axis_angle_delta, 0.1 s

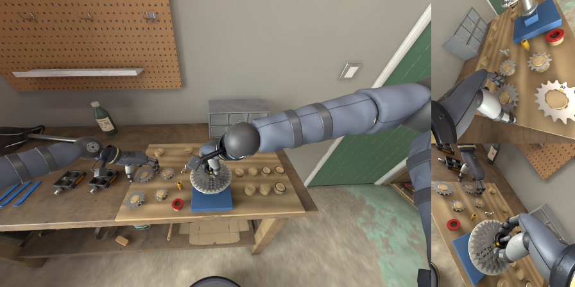R 442 31 163, 2 1 -100, 82 57 2, 38, tips 16 19 124, 24 72 126, 6 72 126, -10 41 62, -22 40 56. L 501 318 40, 1 0 -100, -56 83 0, 87, tips 15 4 125, 24 -97 126, 6 -98 125, -10 -40 66, -21 -39 59. Base. Camera 134 3 543, 75 3 -66, 3 -100 0

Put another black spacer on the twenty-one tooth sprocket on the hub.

right position: 0.0 0.0 -0.1; rotation: 0.02 0.92 -0.39 0.1; gripper: 4.5; thumb: 0.0 -0.4 0.0; index: 0.0 0.4 0.0; middle: 0.0 0.4 0.0; ring: 0.0 0.0 0.1; little: 0.0 0.0 0.0
left position: 0.0 0.0 -0.1; gripper: 8.6; thumb: 0.0 0.0 0.0; index: 0.0 0.0 0.0; middle: 0.0 0.0 0.0; ring: 0.0 0.0 0.1; little: 0.0 0.0 0.1
base: 0.0 0.0 0.0
